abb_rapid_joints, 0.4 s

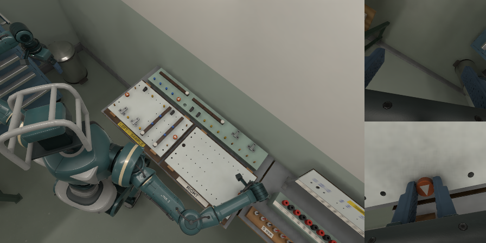R joints 88 116 -86 70 -90 92 -113, 133 -744 4, 1 -1 -100, 93 -37 1, 24. L joints -1 121 22 110 126 -96 29, 339 363 194, 0 0 -100, 0 100 0, 110. Torso joints 254. Base. Camera -59 -402 1047, 40 6 -91, 34 -94 9
T_ROB_R: MoveAbsJ [87.9,115.6,-85.8,70.4,-89.8,91.9,-113.2], vmax, fine, tool0;
T_ROB_R: g_MoveTo 23.5;
T_ROB_L: MoveAbsJ [-0.9,121.0,21.9,110.4,126.4,-96.1,28.8], vmax, fine, tool0;
T_ROB_L: g_MoveTo 110.0;
Set_torso [253.9];
Set_base [0.0,0.0,0.0];

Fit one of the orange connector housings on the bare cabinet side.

T_ROB_R: MoveAbsJ [87.6,115.7,-85.5,70.5,-89.7,92.2,-113.2], vmax, fine, tool0;
T_ROB_R: g_MoveTo 38.5;
T_ROB_L: MoveAbsJ [-0.9,121.1,21.9,110.3,126.4,-96.2,28.8], vmax, fine, tool0;
Set_base [0.0,0.1,0.0];
